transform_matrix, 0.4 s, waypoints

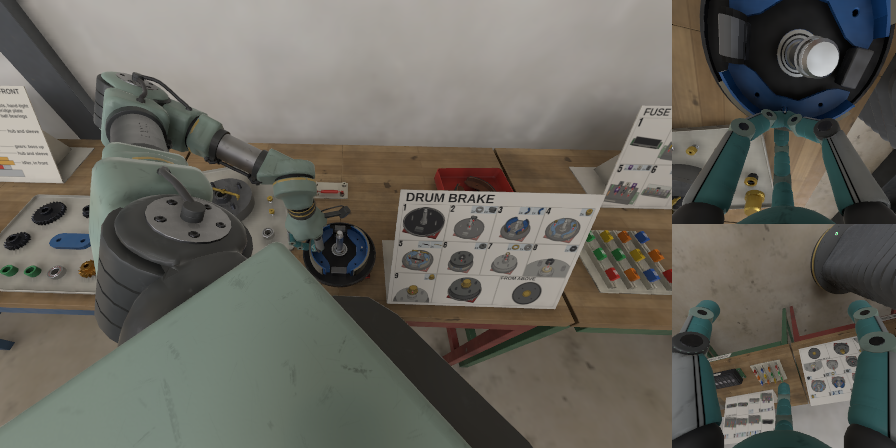R 362 -405 460, 0 0 -100, 0 100 0, 142, tips 0 -82 147, 71 41 147, -71 41 147. L 269 364 83, 6 -4 -100, -3 -100 4, 0, tips 0 4 146, 3 -1 144, -11 -10 145. Base. Head 48 54. Camera 72 55 679, 39 44 -81, 74 -67 0
right matrix: -1.000 0.002 -0.001 0.362 0.002 1.000 0.001 -0.405 0.001 0.001 -1.000 0.460; gripper: 0.142; thumb: 0.000 -0.082 0.147; index: 0.071 0.041 0.147; middle: -0.071 0.041 0.147
left matrix: 0.998 -0.029 0.059 0.269 -0.027 -0.999 -0.043 0.364 0.060 0.041 -0.997 0.083; gripper: 0.000; thumb: 0.000 0.004 0.146; index: 0.003 -0.001 0.144; middle: -0.011 -0.010 0.145
base: 0.000 0.000 0.000
head: 0.836 0.942

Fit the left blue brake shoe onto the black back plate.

right matrix: -1.000 0.002 0.000 0.362 0.002 1.000 0.001 -0.406 0.000 0.001 -1.000 0.460
left matrix: 0.998 -0.037 0.054 0.269 -0.035 -0.999 -0.040 0.364 0.055 0.038 -0.998 0.079; gripper: 0.039; thumb: 0.000 -0.024 0.124; index: -0.029 0.016 0.112; middle: 0.022 0.013 0.115
head: 0.833 0.942
